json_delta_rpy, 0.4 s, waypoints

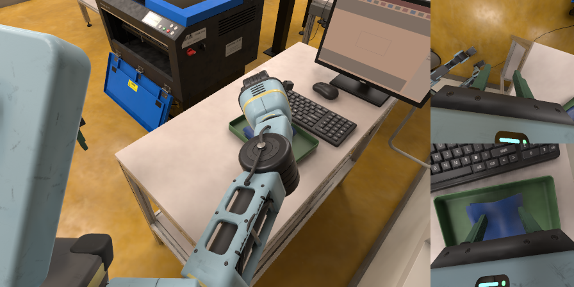R 712 -516 43, 15 -42 -89, -75 -63 17, 67. L 499 51 161, 0 1 -100, 74 -67 0, 49. Camera 90 -320 663, 66 1 -75, 1 -100 -1

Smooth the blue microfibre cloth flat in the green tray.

{"right": {"position": {"x": 0.0, "y": 0.9, "z": -2.5}, "rotation": {"roll": 0.7, "pitch": -0.2, "yaw": -0.1}, "grip": 0.58}, "left": {"position": {"x": 0.0, "y": -0.3, "z": 0.0}, "rotation": {"roll": -0.1, "pitch": -0.1, "yaw": 0.0}}}
